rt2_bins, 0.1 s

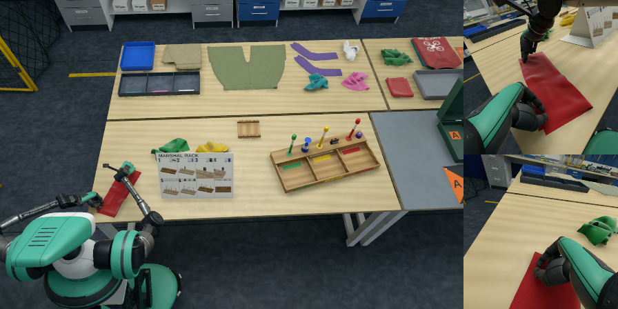R 641 15 15, 10 42 -90, 94 -34 -5, 0, tips 15 38 124, 16 55 125, 6 44 75, -10 40 66, -21 39 60. L 420 108 15, -22 -37 -90, -91 40 6, 0, tips 15 -37 124, 16 -57 126, 6 -44 75, -10 -40 66, -22 -40 60. Base. Camera -330 -622 1725, 53 -1 -84, -2 -100 0

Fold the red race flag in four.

0 128 128 128 128 128 128 254 128 128 128 128 128 128 128 128 128 128 128 128 128 128 128 128 128 128 128 128 128 255 128 128 128 128 128 128 128 128 128 128 128 128 128 128 128 128 128 128
